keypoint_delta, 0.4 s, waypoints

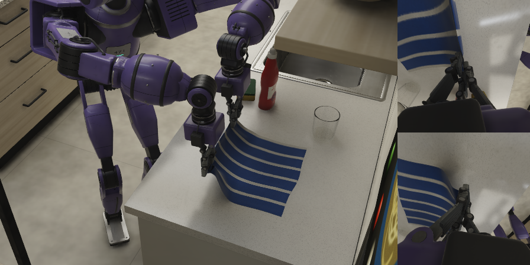R 29 993 1021, 7 100 -3, -93 8 37, 0. L 115 992 1237, 7 100 -3, -93 8 37, 0. Camera 1068, 0 65 76, 100 0 0

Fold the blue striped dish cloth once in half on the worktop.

R488459504518496495518499494 L488459504514500495522495492
